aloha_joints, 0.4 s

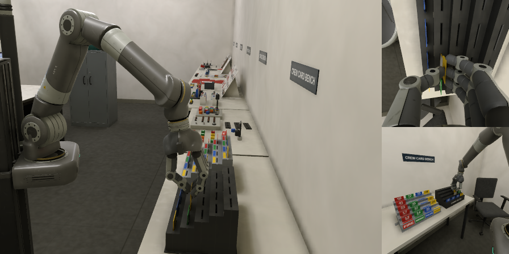R joints 31 21 -15 101 -1 57 -48, 501 -380 142, 20 -7 -98, 92 -33 21, 0, tips 0 -12 175, 30 9 177, 0 9 177, -30 9 177. Torso joints 655. Base. Camera 248 -1273 567, 26 93 -26, 97 -26 2
[0.547, 0.370, -0.253, 1.762, -0.019, 0.986, -0.843, 0.00, 0.000, -0.012, 0.175, 0.030, 0.009, 0.177, 0.000, 0.009, 0.177, -0.030, 0.009, 0.177, 0.655, 0.000, 0.000, 0.000]

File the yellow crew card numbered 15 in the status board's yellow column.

[0.485, 0.328, -0.269, 1.706, -0.134, 1.141, -0.790, 0.00, 0.000, -0.003, 0.171, 0.030, 0.005, 0.176, 0.000, 0.005, 0.175, -0.030, 0.005, 0.175, 0.655, 0.000, 0.000, 0.000]
